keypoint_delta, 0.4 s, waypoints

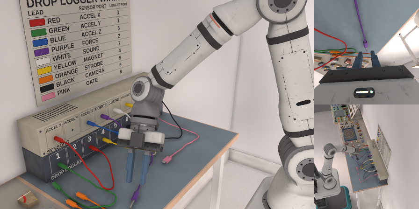R -52 463 619, -12 85 -51, 97 0 -24, 25. Camera 1340, 0 39 92, 100 0 0

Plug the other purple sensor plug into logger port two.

R496544500504499497505499500
